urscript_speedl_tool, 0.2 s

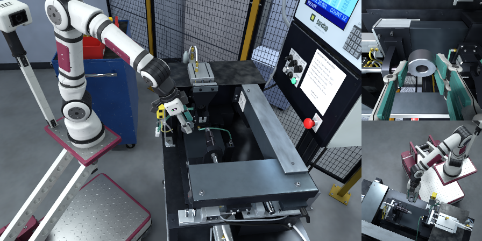R 37 615 638, 42 91 5, -11 0 99, 47. Camera 865, 2 68 73, 100 -2 0

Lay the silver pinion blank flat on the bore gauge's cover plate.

speedl(in_tool([-0.005, -0.043, -0.095, 0.00, 0.00, 0.00]), a=5)
rq_move(176)
